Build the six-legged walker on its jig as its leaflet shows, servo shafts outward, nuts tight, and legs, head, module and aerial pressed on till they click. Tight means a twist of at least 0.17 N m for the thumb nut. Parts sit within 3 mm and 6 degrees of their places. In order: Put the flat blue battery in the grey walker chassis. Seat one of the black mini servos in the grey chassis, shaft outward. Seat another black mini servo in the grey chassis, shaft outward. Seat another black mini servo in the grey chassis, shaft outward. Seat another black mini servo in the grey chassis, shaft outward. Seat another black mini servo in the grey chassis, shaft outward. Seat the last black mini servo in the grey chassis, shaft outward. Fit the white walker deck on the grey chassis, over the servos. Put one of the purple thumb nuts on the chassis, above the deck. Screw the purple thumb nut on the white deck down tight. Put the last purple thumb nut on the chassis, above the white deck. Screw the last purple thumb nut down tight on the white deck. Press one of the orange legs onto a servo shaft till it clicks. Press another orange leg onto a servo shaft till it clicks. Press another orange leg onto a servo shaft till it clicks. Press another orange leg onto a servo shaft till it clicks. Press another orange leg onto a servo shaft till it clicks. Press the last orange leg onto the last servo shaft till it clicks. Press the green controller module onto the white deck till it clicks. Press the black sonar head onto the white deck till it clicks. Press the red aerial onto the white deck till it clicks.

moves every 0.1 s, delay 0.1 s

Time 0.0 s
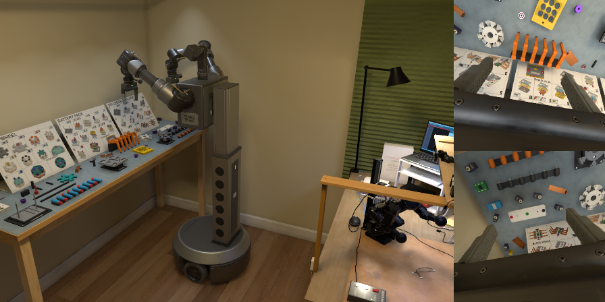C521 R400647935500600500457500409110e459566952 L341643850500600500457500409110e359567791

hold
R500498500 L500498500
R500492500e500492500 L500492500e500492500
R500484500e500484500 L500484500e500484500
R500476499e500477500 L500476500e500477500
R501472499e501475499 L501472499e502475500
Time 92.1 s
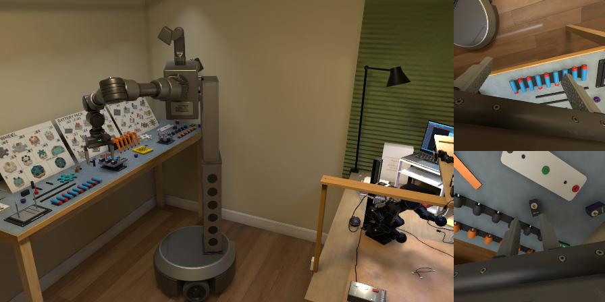C521 R397701950500600500472500596030e442595930 L346674670500600500421500439110e383577631

R502527505e490510501
R499513500e494506501
hold
hold
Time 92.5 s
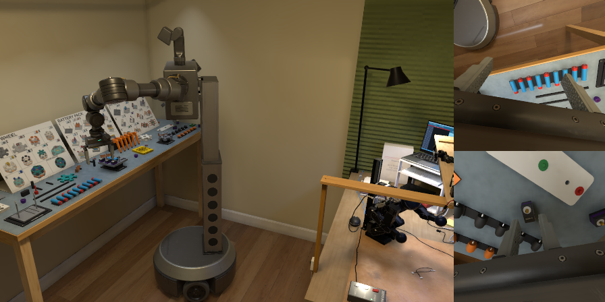C521 R398708951500600500470500595030e439597930 L346674670500600500421500439110e383577631

hold
R499505499
R499512499
R498520500e482501502
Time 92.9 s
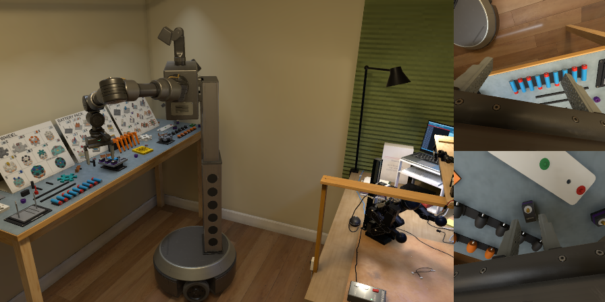C521 R398709951500600500470500595030e439597930 L346674670500600500421500439110e383577631

R499525500500501500500e472499503
R500522499e471498503
R501516500
R501507500
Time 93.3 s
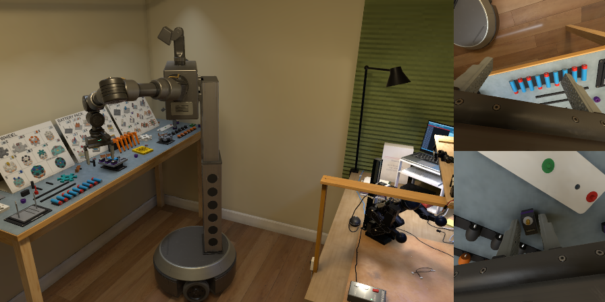C521 R398718951500600500470500596030e429597931 L346674670500600500421500439110e383577631

hold
hold
hold
R500500500500500500470
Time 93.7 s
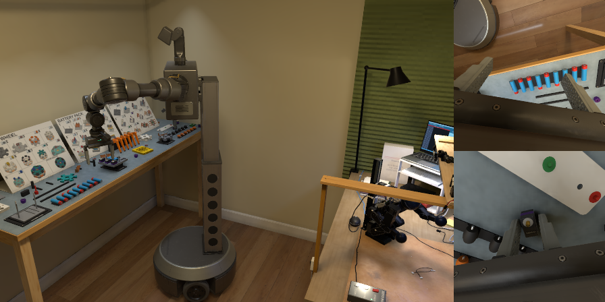C521 R398719951500600500471500596030e427597931 L346674670500600500421500439110e383577631

hold
hold
hold
hold
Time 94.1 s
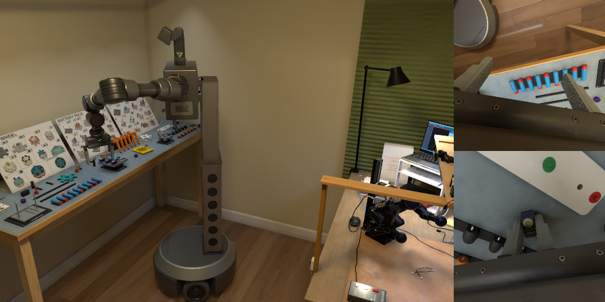C521 R398719951500600500471500596019e427597931 L346674670500600500421500439110e383577631

hold
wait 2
R500492499
R500481499e515491500
R501462500500501500500
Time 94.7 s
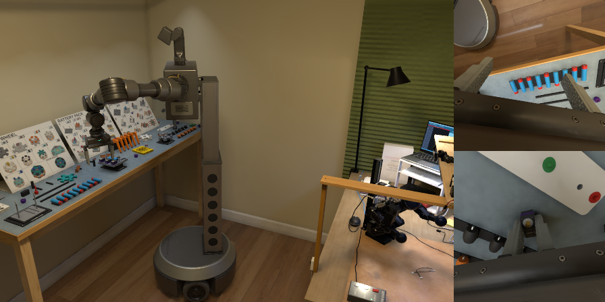C521 R397718951500600500470500596019e428597931 L346674670500600500421500439110e383577631

R499448498499503500500
R493441490499507500500
R485445479499511499500
R473462464499514498500e502497500
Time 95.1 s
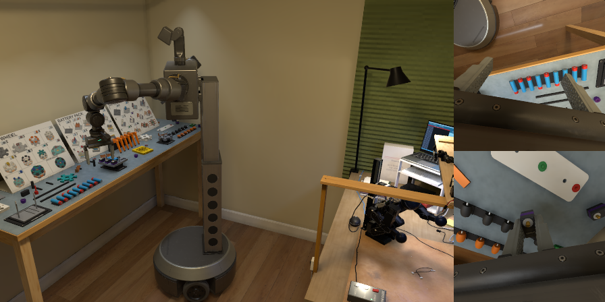C521 R397699949499600500475500597019e440590930 L346674670500600500421500439110e383577631

R463480452499516498500e485507503
R456494445499517499500
R456499445498518499500
R457500444498520499500
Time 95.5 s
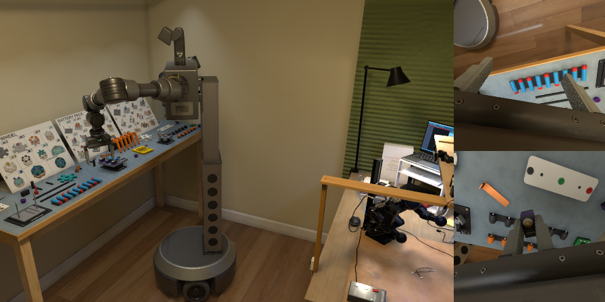C521 R383689932501600499496501600019e436591931 L346674670500600500421500439110e383577631

R458499443498521500500
R457499443498522500500
R458500444498523500500
R458500445498524500500
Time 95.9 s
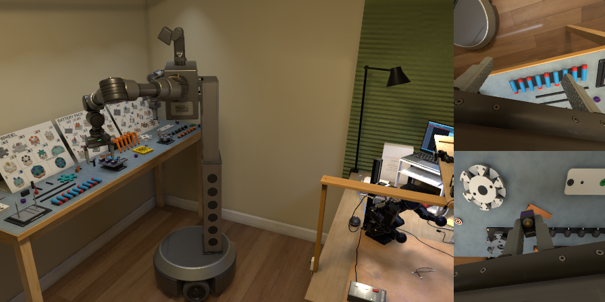C521 R366689909501600497525503597019e416593931 L346674670500600500421500439110e383577631

R458500444498524500500
R458500443498525500500e439503482
R460500443498525500500e440500478
R462499442498526501500
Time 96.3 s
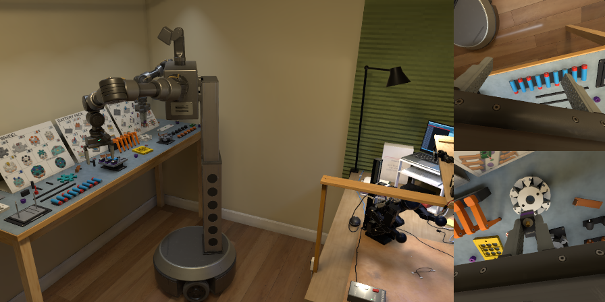C521 R349689886500600494556505583019e392596926 L346674670500600500421500439110e383577631

R465499440498526501500
R469499437498526501500
R473500436498525501500
R480500434498525501500
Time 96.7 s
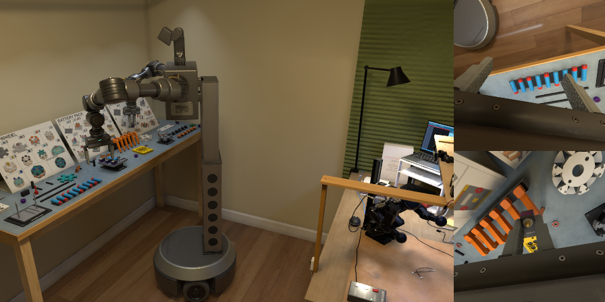C521 R335689862496600493582507557019e369597913 L346674670500600500421500439110e383577631

R487499432498525501500e453504453
R495499431498525501500
R500499431498524501500
R506500430499523501500e459498437
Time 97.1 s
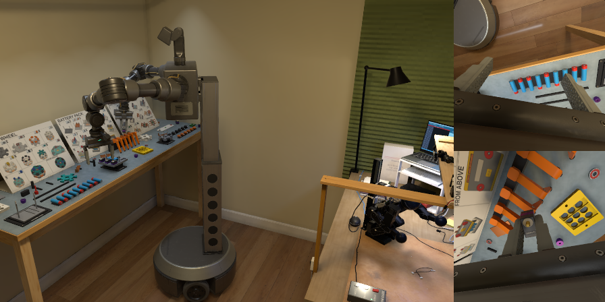C521 R328689835492599492596510526019e350599895 L346674670500600500421500439110e383577631

R510500432499522502500e462490428
R513499433499522502500e467486424
R516499433499521501500e474488420
R519499433499519501500e482489414
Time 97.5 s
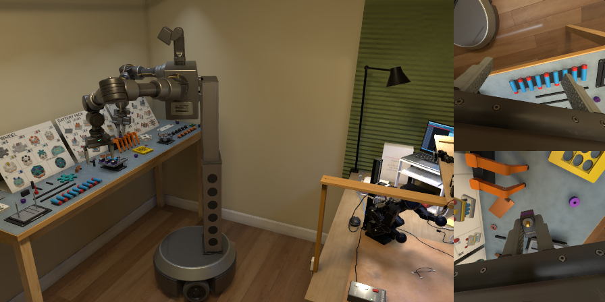C521 R332689807488599494599512495019e335597867 L346674670500600500421500439110e383577631

R520499434500518501500e489489413
R520504435500517501500e497496416
R520510438499515501500e505502422
R516525451499512501500e509517439
